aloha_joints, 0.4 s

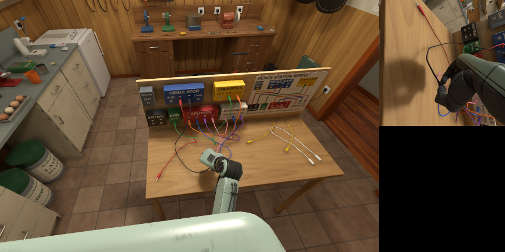R joints -68 2 111 22 -75 -73, 214 500 63, 37 30 -88, -68 74 -4, 0, tips 22 42 129, 24 68 131, 8 54 76, -13 52 68. Torso joints 729. Base. Head 83 48. Camera 40 78 847, 8 66 -74, 99 -12 0
[-1.183, 0.036, 1.943, 0.380, -1.313, -1.279, 0.00, 0.022, 0.042, 0.129, 0.024, 0.068, 0.131, 0.008, 0.054, 0.076, -0.013, 0.052, 0.068, 0.729, 0.000, 0.000, 0.000, 1.452, 0.839]

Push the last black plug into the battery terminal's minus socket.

[-1.260, 0.038, 1.968, 0.446, -1.408, -1.391, 0.00, 0.023, 0.048, 0.126, 0.025, 0.062, 0.127, 0.008, 0.054, 0.076, -0.013, 0.052, 0.068, 0.729, 0.000, 0.000, 0.000, 1.451, 0.839]
